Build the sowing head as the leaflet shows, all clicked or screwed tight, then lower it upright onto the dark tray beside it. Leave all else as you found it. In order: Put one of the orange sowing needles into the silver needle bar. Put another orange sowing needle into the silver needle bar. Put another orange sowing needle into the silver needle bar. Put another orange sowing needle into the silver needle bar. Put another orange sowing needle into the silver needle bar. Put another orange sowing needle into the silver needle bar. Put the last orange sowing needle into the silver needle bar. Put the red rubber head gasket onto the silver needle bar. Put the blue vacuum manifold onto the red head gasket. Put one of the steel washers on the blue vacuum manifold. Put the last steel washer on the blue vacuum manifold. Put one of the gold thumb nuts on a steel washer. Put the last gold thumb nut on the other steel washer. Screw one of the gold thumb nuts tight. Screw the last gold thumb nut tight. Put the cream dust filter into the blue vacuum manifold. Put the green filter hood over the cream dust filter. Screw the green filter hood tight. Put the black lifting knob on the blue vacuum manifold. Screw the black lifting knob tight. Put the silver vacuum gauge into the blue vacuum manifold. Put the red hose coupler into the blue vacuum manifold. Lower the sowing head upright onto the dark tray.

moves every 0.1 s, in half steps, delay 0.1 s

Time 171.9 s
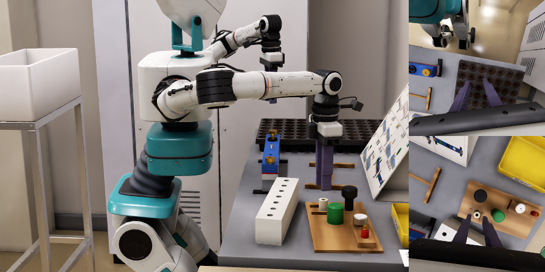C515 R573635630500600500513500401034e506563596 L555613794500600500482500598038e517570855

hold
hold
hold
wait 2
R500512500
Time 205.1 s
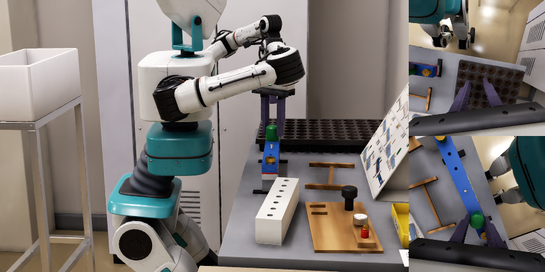C515 R551626731500600500422500562040e551562656 L555613794500600500482500598038e517570855

hold
R500500500498500499494
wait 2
R500500500500550500500
R500500500498598499500e491472500
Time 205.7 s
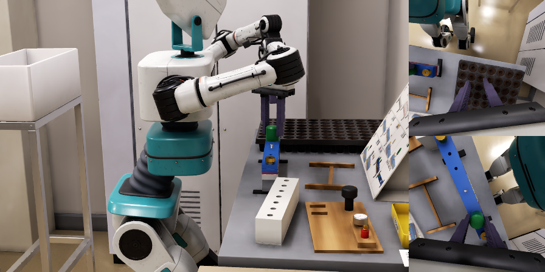C515 R551626731500600500432500573040e551561656 L555613794500600500482500598038e517570855

R500500500498614499500
R500500500498616499500
R500500500498616499500
R500500500498616499500e487466504
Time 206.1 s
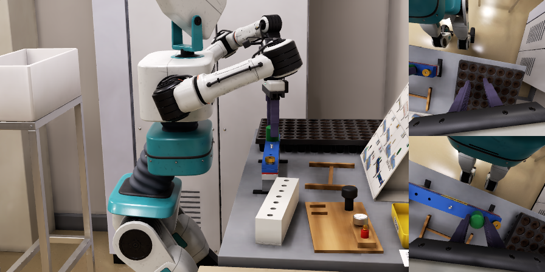C515 R551626731500600500513500599040e549555656 L555613794500600500482500598038e517570855

R499500502498618499500
R499500502500618500500
R499500502500616500500e482466509
R501500503500616500500
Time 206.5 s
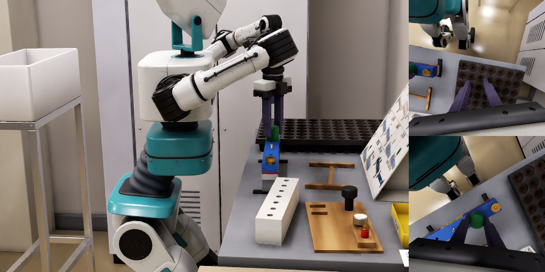C515 R551626731500600500585500552040e545547656 L555613794500600500482500598038e517570855

R501500503500616500500
R501500503500616500500e479462514
R501500503500616500500
R501500503500616500500
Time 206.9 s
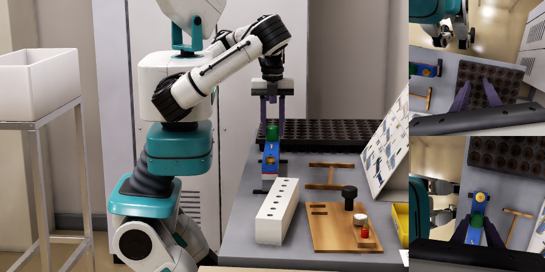C515 R550626730500600500594500467040e541539659 L555613794500600500482500598038e517569855

R503500504500616500500e472462520
R503500504500616500500
R503500504500618500500
R503500504500618500500
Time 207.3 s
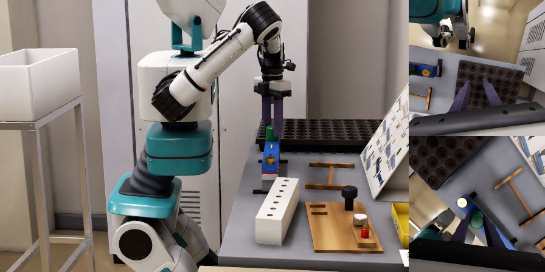C515 R550626731500600500534500406040e534531663 L555613794500600500482500598038e517570855

R504500502500616500500e462462528
R504500502500616500500
R504500502500618500500
R501500503500612500500
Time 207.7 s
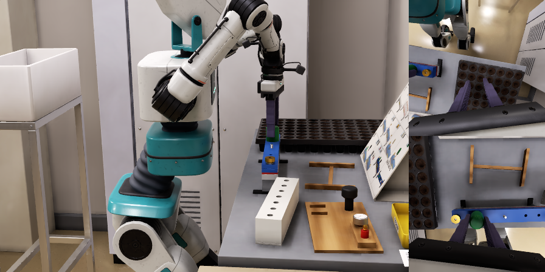C515 R551627730500600500450500413041e526524669 L555613794500600500482500598038e517570855

R498500504500572500500
R499500502500528500500
hold
hold
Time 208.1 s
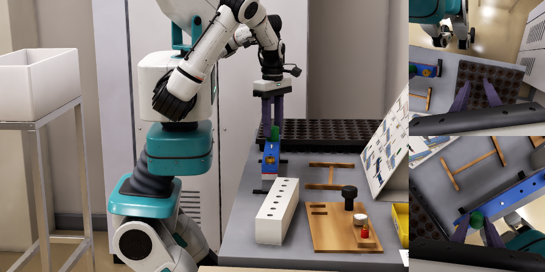C515 R551627731500600500427500432040e523521672 L555613794500600500482500598038e517570855

R502500501500504500512
hold
hold
hold
R498496499
